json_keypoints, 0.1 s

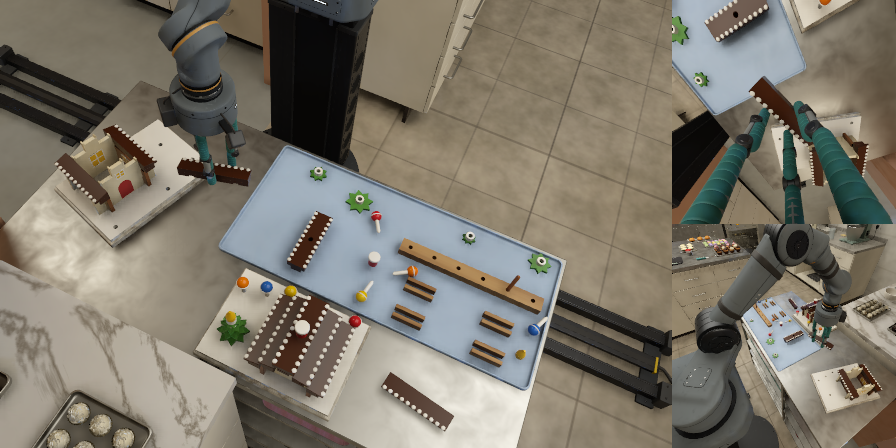R 553 92 164, -1 0 -100, 96 28 -1, 44. Base. Camera 1063 495 1008, -50 -15 -85, -42 90 8
{"arm": {"points": [554.1, 91.4, 284.4, 522.4, 83.1, 164.6, 583.8, 100.8, 164.2]}, "base": [0.0, 0.0, 0.000]}

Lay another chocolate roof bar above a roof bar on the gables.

{"arm": {"points": [555.9, 42.5, 285.8, 525.9, 38.7, 166.0, 584.2, 47.5, 165.6]}, "base": [0.0, 0.2, 0.000]}
